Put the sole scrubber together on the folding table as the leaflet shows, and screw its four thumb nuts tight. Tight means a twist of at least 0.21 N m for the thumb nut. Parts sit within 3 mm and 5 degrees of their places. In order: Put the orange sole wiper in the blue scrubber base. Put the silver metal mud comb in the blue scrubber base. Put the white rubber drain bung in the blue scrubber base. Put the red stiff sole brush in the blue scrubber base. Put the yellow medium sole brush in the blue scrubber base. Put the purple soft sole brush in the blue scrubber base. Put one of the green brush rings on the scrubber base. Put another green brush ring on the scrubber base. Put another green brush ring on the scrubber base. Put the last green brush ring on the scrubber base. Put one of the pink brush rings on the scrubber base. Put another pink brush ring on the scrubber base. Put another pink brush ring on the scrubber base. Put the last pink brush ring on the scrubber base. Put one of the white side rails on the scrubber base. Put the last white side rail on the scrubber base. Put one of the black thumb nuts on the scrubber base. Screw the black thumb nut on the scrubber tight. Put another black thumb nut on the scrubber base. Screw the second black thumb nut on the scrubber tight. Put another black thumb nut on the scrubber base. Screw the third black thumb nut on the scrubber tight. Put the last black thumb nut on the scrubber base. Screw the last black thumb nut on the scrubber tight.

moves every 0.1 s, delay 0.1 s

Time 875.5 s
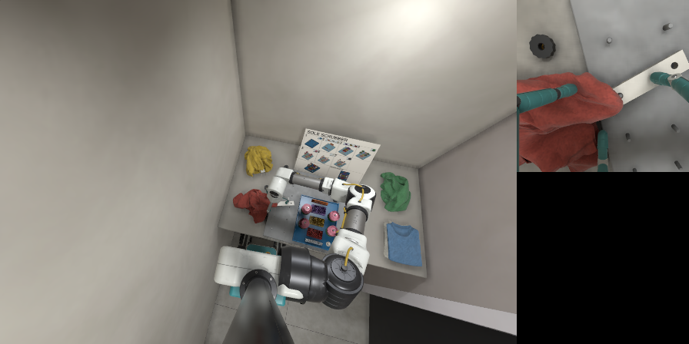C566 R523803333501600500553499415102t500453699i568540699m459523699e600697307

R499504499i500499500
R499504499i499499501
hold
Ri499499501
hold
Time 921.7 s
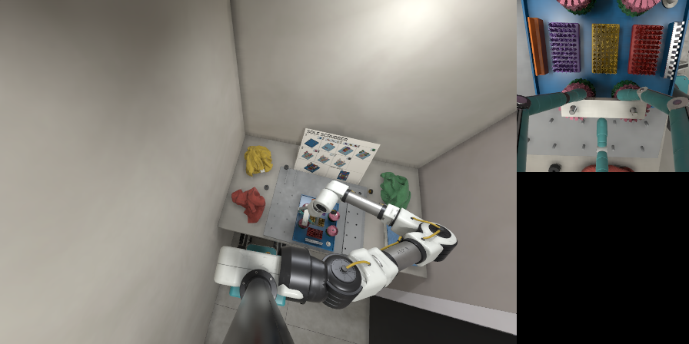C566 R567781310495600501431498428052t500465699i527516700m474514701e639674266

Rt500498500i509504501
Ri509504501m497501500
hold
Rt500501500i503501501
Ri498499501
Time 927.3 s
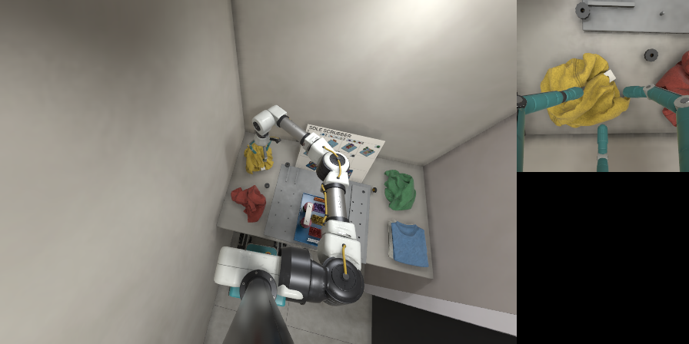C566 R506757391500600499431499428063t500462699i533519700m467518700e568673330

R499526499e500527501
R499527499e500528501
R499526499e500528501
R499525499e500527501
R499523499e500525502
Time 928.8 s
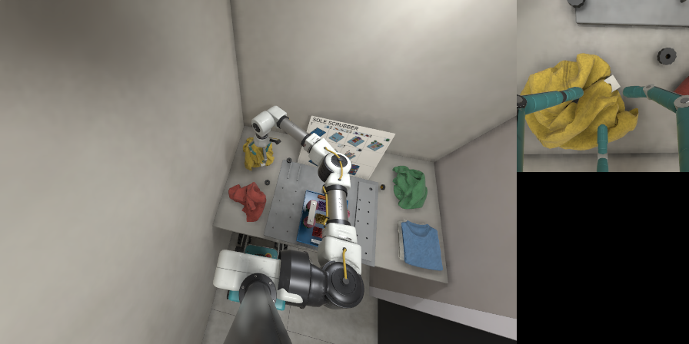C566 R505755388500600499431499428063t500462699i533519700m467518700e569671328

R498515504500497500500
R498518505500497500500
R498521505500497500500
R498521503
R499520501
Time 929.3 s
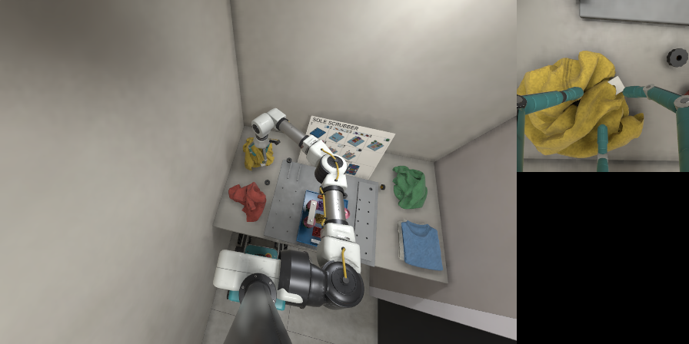C566 R505762390500600499434499425063t500462699i533519700m467518700e565675328

R500517500501499500500
R500514499
R500511499
R499507499
R499504499
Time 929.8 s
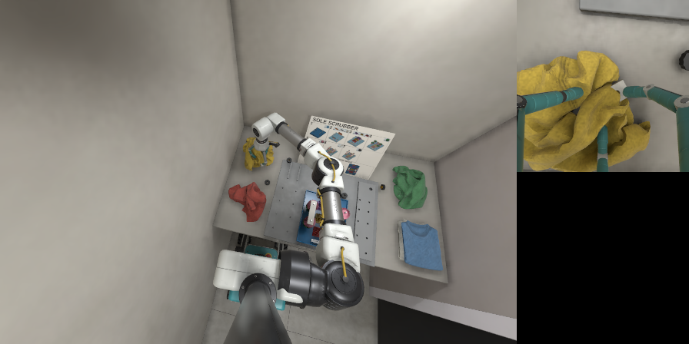C566 R505769390500600499435499424063t500462699i533519700m467518700e564678327

hold
hold
hold
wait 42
R499500499
R499502499
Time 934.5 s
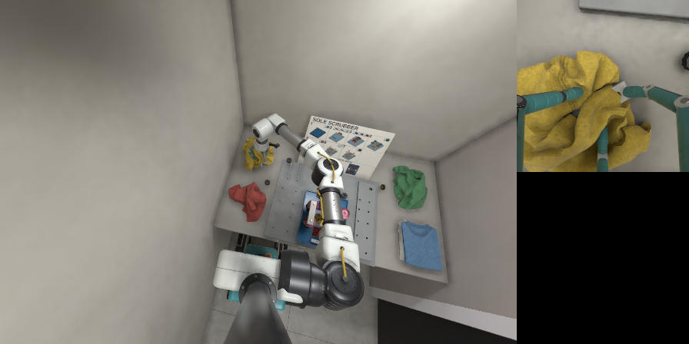C566 R505770390500600499435499424063t500462699i533519700m467518700e564678327

hold
hold
hold
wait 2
Rt500506501m508496500
Rt500505502m510495500
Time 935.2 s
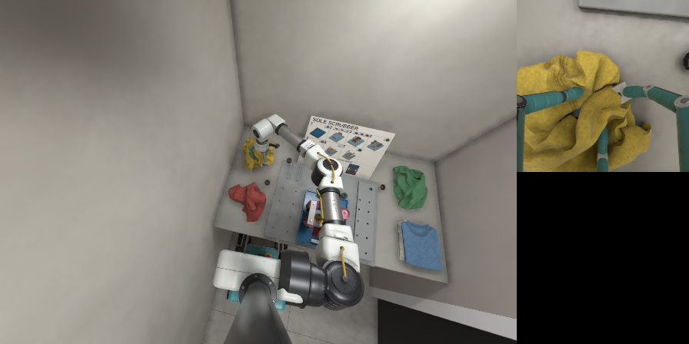C566 R505770390500600499435499424061t500464699i533519700m469518700e564678327

Rt500506501m510495499
Rt500508501m509495499
Rt500509500m509495499
Rt500509500m508495499
Rt500510499m508495499
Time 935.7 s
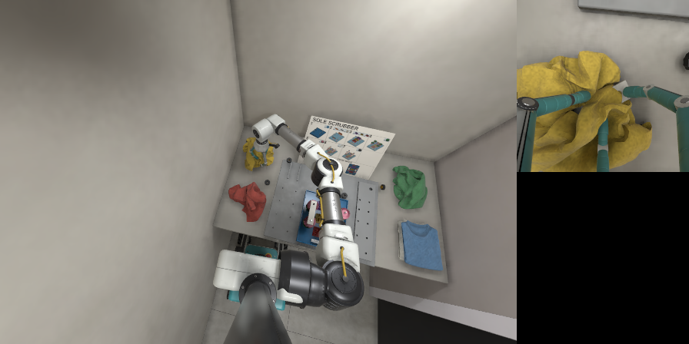C566 R505770390500600499435499424041t500476701i533519700m483510699e564678327

Rt500510499m508495499
Rt500510499m508495499
Rt500509498m508495498
Rt500510498m509495498
Rt500509498m508495498
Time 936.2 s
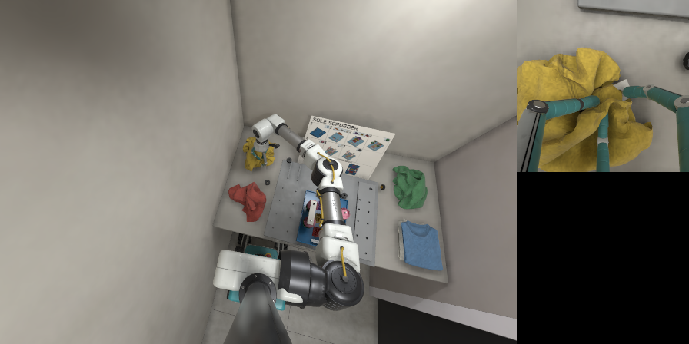C566 R505770390500600499435499424024t500490699i533519700m494504697e564678327

Rt500508499
hold
hold
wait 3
R499497499
R499495499
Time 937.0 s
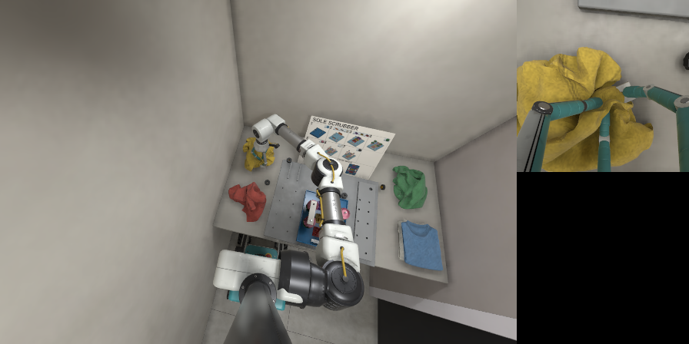C566 R505770390500600499435499424022t500493700i533519700m495505698e564678327

R499492499
R499491499
R499490500
R500490500
R500490500
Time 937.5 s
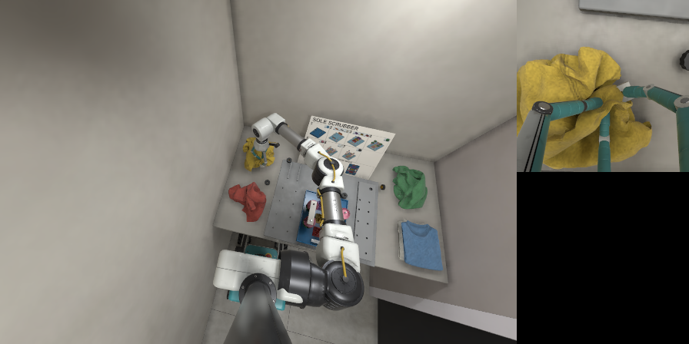C566 R505768390500600499435499424022t500493700i533519700m495505698e565677328

R500492500
R499494499
hold
hold
hold
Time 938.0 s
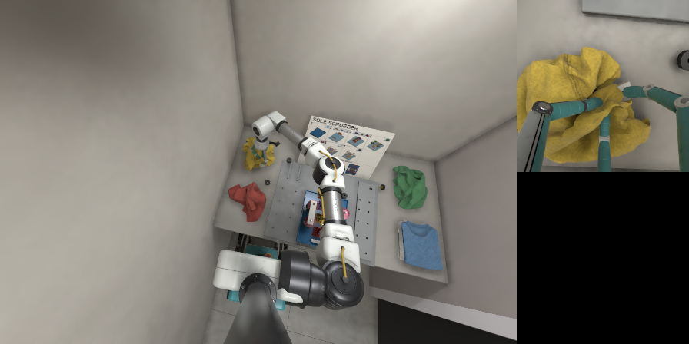C566 R505765391500600499435499424022t500493700i533519700m495505698e565676328

hold
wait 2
R500496500
R500494500
R500490500
R499488499
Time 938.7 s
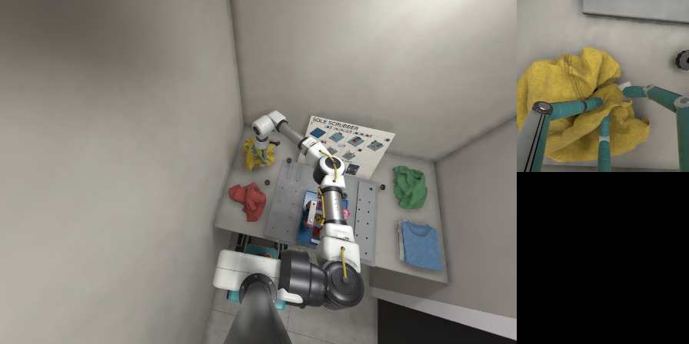C566 R505764391500600499435499424022t500493700i533519700m495505698e565675328

R498486499
R498486499
R498486499
R499487498
R499489498
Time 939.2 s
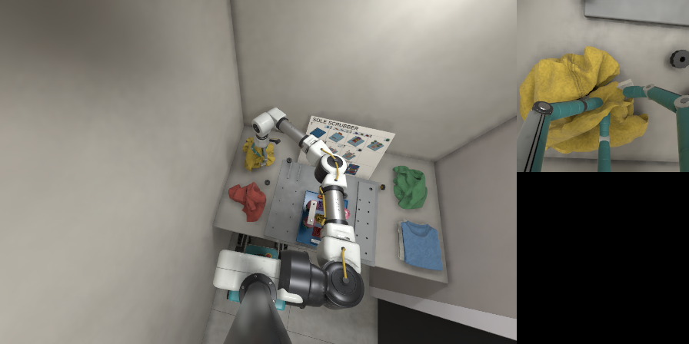C566 R505759391500600499435499424022t500493700i533519700m495505698e566673328

R499491499
R499494499
hold
hold
hold
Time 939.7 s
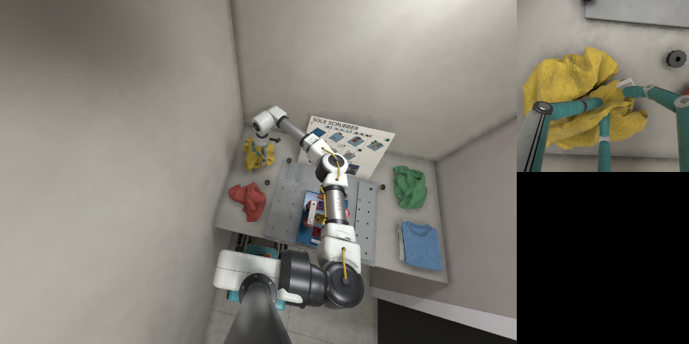C566 R505757391500600499435499424022t500493700i533519700m495505698e567672328

hold
hold
hold
hold
hold
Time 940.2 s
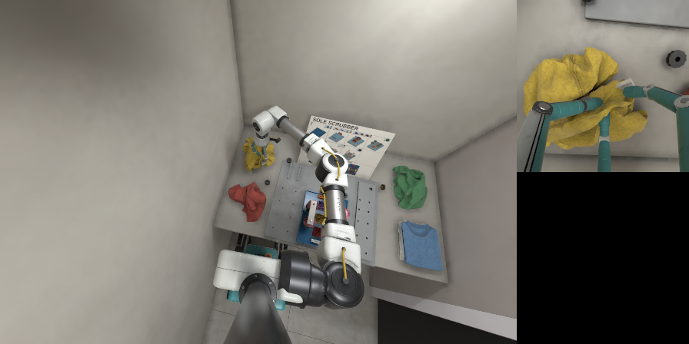C566 R505757391500600499435499424022t500493700i533519700m495505698e567672328

R499502499
R498506499
R498512499
R498515499
R498517498
R499518499
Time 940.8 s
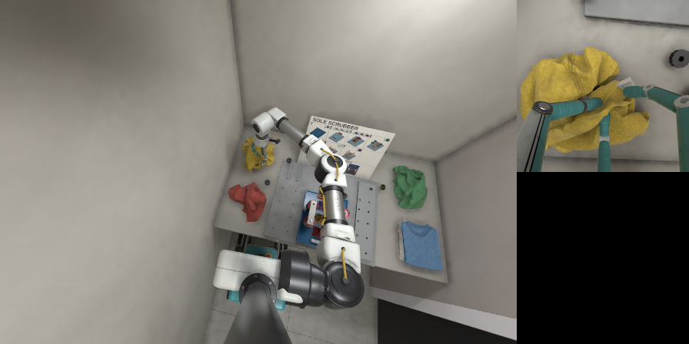C566 R505761391500600499435499424022t500493700i533519700m495505698e566674328

R499517499
R500515500
R500511500
R500508500
hold
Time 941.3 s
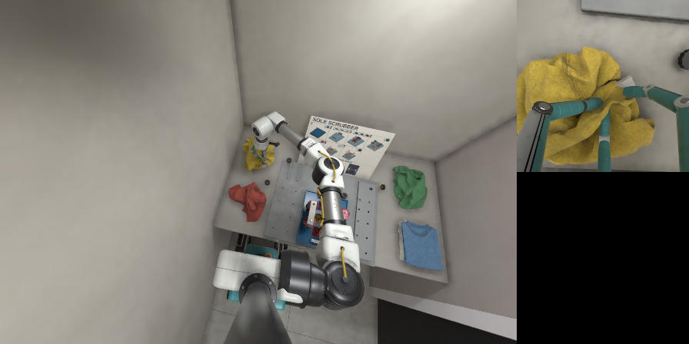C566 R505767391500600499435499424022t500493700i533519700m495505698e564677328

hold
hold
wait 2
Rt500496498m492502500
hold
Rt500495499m491503501
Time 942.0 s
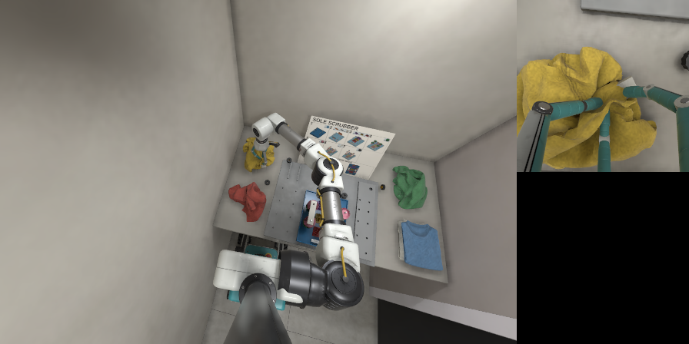C566 R505768391500600499435499424024t500492698i533519700m493506698e564677328

Rt500491501m491505501
Rt500490501m491505501
Rt500491501m491505501
Rt500491501m491505501
Rt500490501m491505501
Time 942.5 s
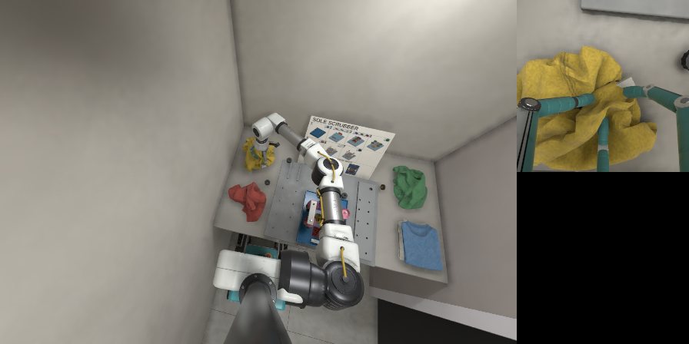C566 R505768391500600499435499424043t500479699i533519700m479512699e564677328

Rt500491500m491505500
Rt500491500m492504500
Rt500492500
Rt500494500
hold
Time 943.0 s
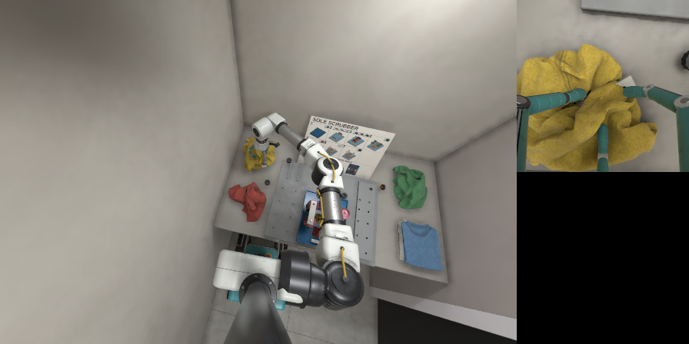C566 R505768391500600499435499424060t500465700i533519700m468518700e564677328

hold
hold
R499498499
R499495498
R499490497
R500485495
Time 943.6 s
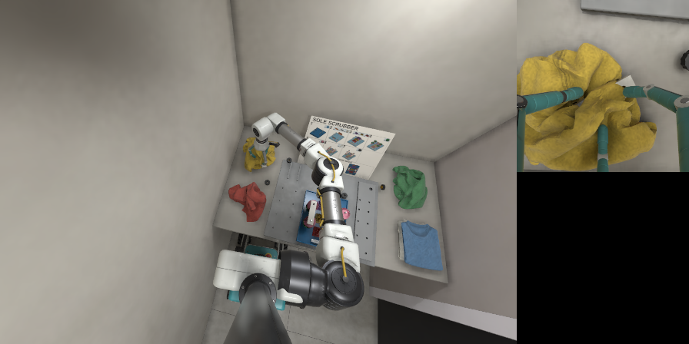C566 R505768391500600499435499424063t500462699i533519700m468519700e564677327

R502482493
R504485487
R506490481
R507495477
R507498477
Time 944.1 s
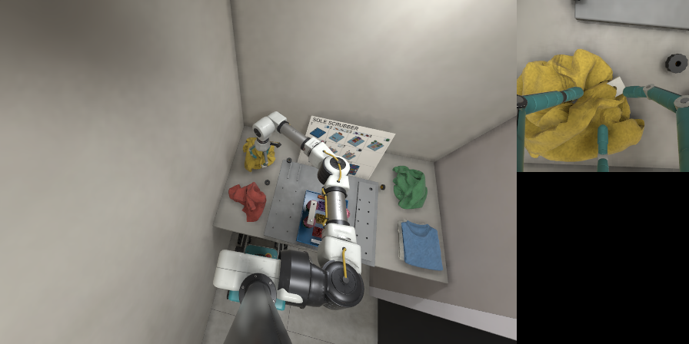C566 R507763385500600500435499424063t500462699i533519700m467519700e571675327

R505500479
R504501482
R503501486
R502500490
R501500494
